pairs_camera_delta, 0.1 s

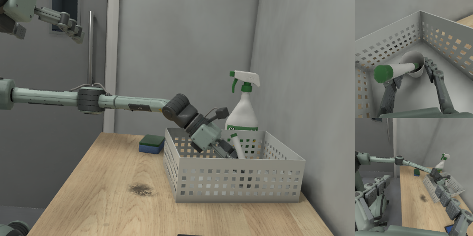R -241 -157 711, 23 21 95, 96 13 -26, 116. L 177 134 964, 74 67 -7, -28 21 -94, 52. Camera 393, 8 -97 -24

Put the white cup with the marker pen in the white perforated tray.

R: position x=+0 y=+0 z=+0 | L: position x=+0 y=+1 z=+0 rotation rx=-0.1 ry=-0.1 rz=+0.2 grip=+28
